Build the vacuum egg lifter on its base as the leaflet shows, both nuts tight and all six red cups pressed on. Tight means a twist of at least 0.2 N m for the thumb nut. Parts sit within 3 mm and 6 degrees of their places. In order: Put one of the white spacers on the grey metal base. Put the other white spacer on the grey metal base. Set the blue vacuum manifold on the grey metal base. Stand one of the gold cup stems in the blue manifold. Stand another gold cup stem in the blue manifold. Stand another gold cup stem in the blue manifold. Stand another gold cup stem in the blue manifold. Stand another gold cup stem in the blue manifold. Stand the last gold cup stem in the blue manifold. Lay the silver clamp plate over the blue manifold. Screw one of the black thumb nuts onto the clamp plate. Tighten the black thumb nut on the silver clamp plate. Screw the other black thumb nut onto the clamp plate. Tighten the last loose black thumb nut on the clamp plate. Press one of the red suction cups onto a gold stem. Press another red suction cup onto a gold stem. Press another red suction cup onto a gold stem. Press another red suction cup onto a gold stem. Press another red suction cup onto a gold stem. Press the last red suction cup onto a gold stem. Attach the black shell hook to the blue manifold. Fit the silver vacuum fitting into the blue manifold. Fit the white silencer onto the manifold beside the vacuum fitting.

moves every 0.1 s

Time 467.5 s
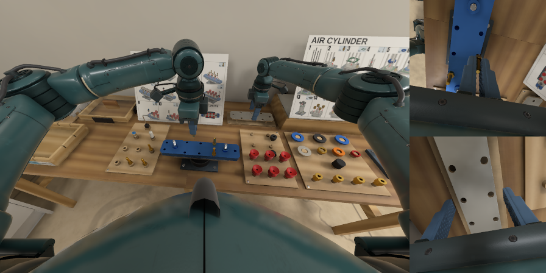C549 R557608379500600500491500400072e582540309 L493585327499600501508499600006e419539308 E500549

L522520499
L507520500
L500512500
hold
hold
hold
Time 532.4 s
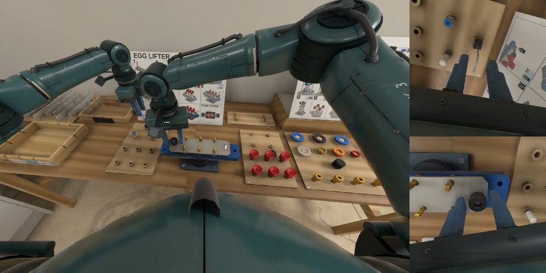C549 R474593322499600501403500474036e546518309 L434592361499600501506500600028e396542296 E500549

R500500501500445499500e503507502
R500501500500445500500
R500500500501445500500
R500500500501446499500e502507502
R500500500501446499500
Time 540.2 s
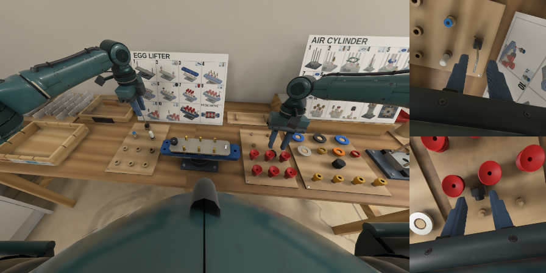C549 R566605325495596474402500519033e615527286 L434592361499600501506500600028e397542296 E500549

R499523500500499500500
R500521500
R500516500
R500508500
hold
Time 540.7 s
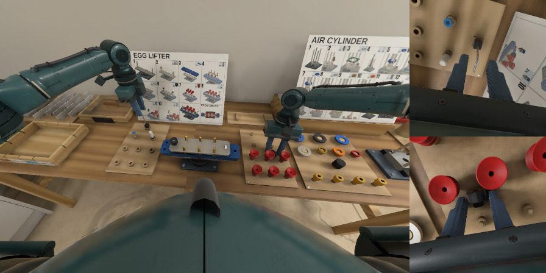C549 R566613325495596474402500518033e614531288 L434592361499600501506500600028e397542296 E500549

hold
R500500500500500500482
hold
hold
hold
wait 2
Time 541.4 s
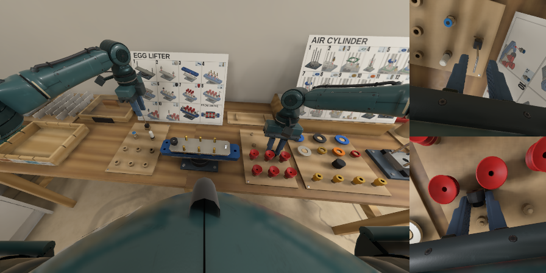C549 R566613325495596474402500518023e614531288 L434592361499600501506500600028e397542296 E500549

R500491500500500500490
R499481501
R498470503500497500500e500485497
R497467507500494500500
R495477513500488500500
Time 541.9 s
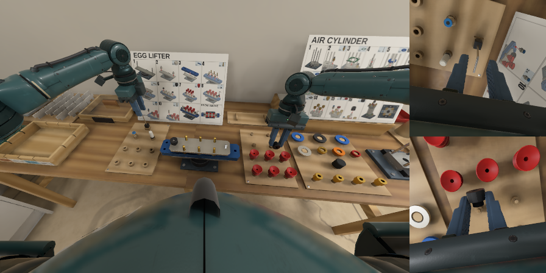C549 R565601328497596474401500512023e614526287 L434592361499600501506500600028e397542296 E500549

R493492518500484500500
R492500520499482500500
R492501521500482500500
R492500521500482500500
R493502520500483500500
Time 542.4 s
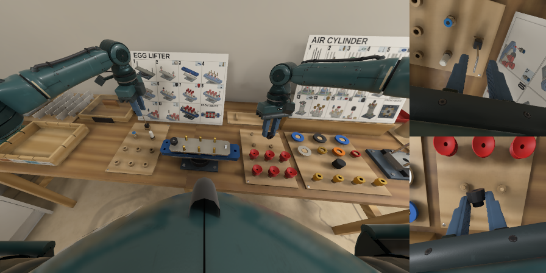C549 R561600338505596473402500479023e604526296 L434592361499600501506499600028e397541296 E500549

R494515517501485500500e482505514
R496527512501490500500
R498529506500495500500
R499523502
R500515500
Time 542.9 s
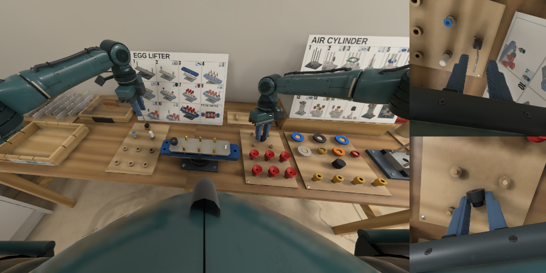C549 R559612343509596474406499467023e598532301 L434592361499600501506500600028e397542296 E500549

R500508500
R500504500
R500501500500500500515
hold
hold
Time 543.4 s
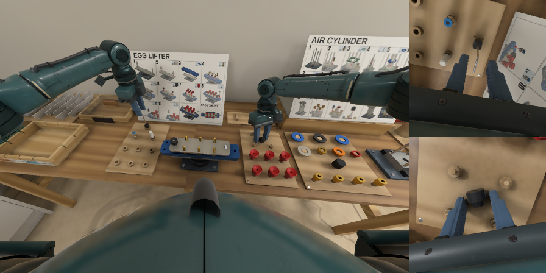C549 R559614343509596474406499467038e598533301 L434592361499600501506500600028e396542296 E500549

hold
hold
hold
R500491500
R500482500501500500500
R500480500506500502500
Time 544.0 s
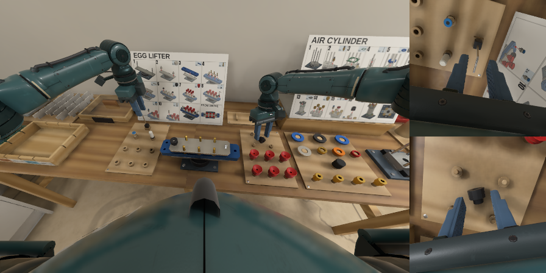C549 R559609343508597476406500466038e598531301 L434592361499600501506500600028e397542296 E500549

R501484500511500504500
R501491499514500505500e522488482
R500496499516500505500
R500500499516500506500
R500500500516500506500
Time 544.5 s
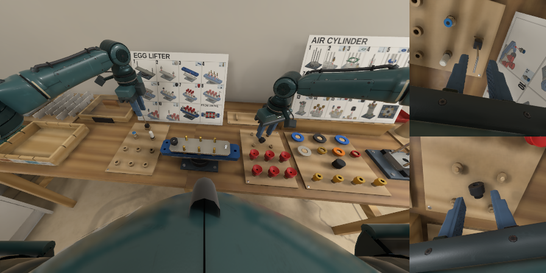C549 R560606342499600503406500466038e610527291 L434592361499600501506500600028e397542296 E500549

R501500500516500506500
R500499499516500506500
R500499499516500506500
R501499499516500506500
R501499499516500505500
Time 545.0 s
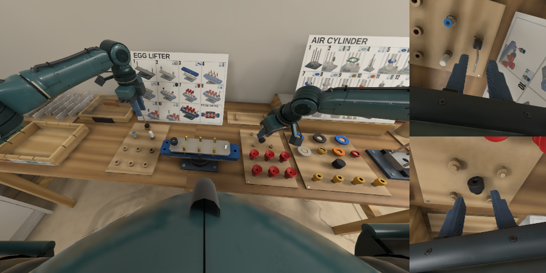C549 R560605342488594533406500466038e621529280 L434592361499600501506500600028e397542296 E500549

R500499499514500505500
R500499499511500504500
R500499499507500503500
R500500499504500502500
hold
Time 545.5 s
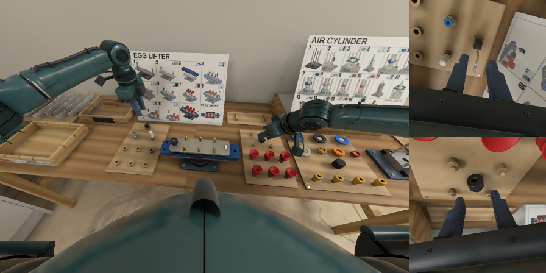C549 R560605342483587546406499466038e626533272 L434592361499600501506500600028e397542296 E500549

hold
hold
R499509500500500499500e497499505
R499517500
R500520500
R501518500500501500500
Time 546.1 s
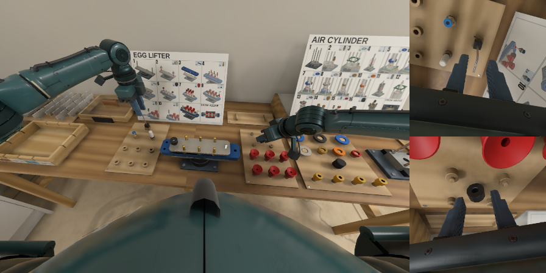C549 R560610341484587546406500466038e625534274 L434592361499600501506500600028e397541296 E500549

R500511500
hold
hold
R500500500500500500477
hold
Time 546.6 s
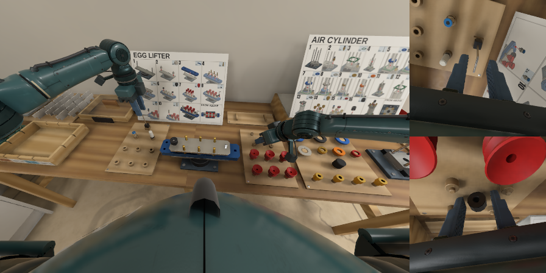C549 R560613342484587547406500467033e624535275 L434591361499600501506499600028e397541296 E500549

hold
hold
hold
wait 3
R500490500
R500478500
